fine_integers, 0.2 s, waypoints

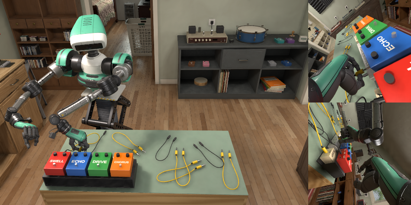R 701 -36 167, 64 43 -64, -17 89 42, 16, tips 15 25 124, 15 68 125, 7 43 74, -10 40 66, -21 39 60. L 598 163 77, 4 1 -100, 28 -96 0, 2, tips 17 -35 106, 19 -57 108, 6 -45 63, -10 -43 55, -22 -42 51. Base. Camera 1449 837 992, -81 -25 -53, -27 96 -3
70079,-3556,16705,-103,23403,6045,1595,1476,2485,12419,1537,6845,12549,663,4315,7403,-1009,4001,6604,-2113,3867,5961,59756,16323,7682,-31047,-4421,-612,167,1720,-3455,10593,1856,-5700,10793,636,-4542,6279,-990,-4299,5550,-2193,-4216,5069,0,0,0

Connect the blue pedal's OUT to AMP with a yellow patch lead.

70076,-3552,16708,-104,23399,6050,1637,1477,2493,12420,1526,6840,12548,660,4323,7421,-1016,3992,6584,-2078,3863,5972,60395,16448,7705,-31049,-4394,-631,0,1919,-4816,9829,2040,-4490,10143,638,-4452,6273,-1006,-4281,5565,-2144,-4171,5108,8,-26,1
